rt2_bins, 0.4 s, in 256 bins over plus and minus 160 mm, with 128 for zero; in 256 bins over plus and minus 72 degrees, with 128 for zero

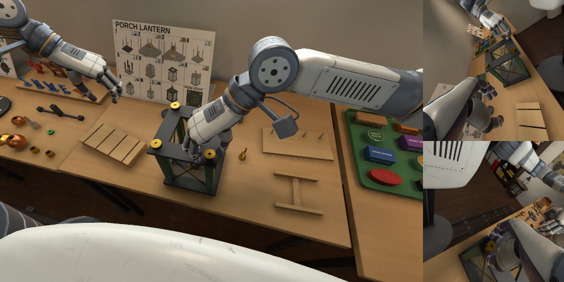R 332 73 986, 1 0 -100, -48 88 0, 31, tips 15 24 124, 24 70 125, 7 70 125, -10 41 66, -21 39 59. L 425 393 1003, 0 0 -100, -25 97 0, 44, tips 15 -17 124, 24 -77 125, 6 -76 125, -10 -40 66, -21 -39 59. Base. Head 14 55. Camera 120 17 1347, 56 14 -82, 24 -97 0

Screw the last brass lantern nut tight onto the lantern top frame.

0 128 128 128 128 128 186 194 128 131 128 128 125 128 128 125 128 128 128 128 128 128 128 128 128 128 128 128 128 139 128 128 128 128 128 128 128 128 128 128 128 128 128 128 128 128 128 128 128 128
